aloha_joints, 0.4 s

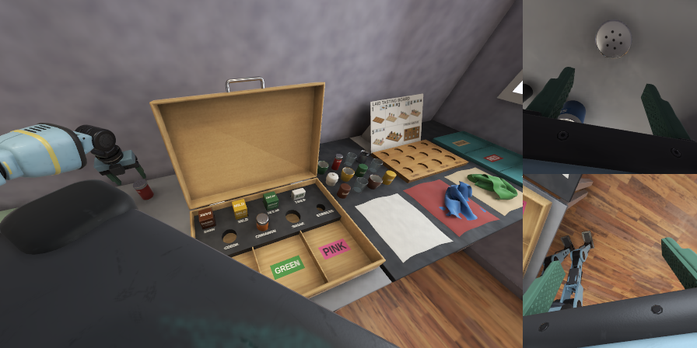R joints -13 127 26 94 124 -88 19, 409 -434 1238, 0 0 -100, 0 -100 0, 110. L joints 101 95 -109 81 85 -66 40, 311 717 959, 11 15 -98, 78 -62 0, 77. Torso joints 514. Base. Head 26 43. Camera 91 36 1444, 66 32 -68, 43 -90 0
[1.765, 1.656, -1.899, 1.417, 1.486, -1.149, 0.698, 0.70, -0.229, 2.217, 0.455, 1.643, 2.165, -1.527, 0.327, 1.00, 0.514, 0.000, 0.000, 0.000, 0.449, 0.751]

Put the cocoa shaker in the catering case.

[1.707, 1.552, -1.955, 1.227, 1.597, -1.035, 0.595, 0.70, -0.227, 2.216, 0.454, 1.645, 2.165, -1.528, 0.327, 1.00, 0.514, 0.000, 0.000, 0.000, 0.448, 0.752]
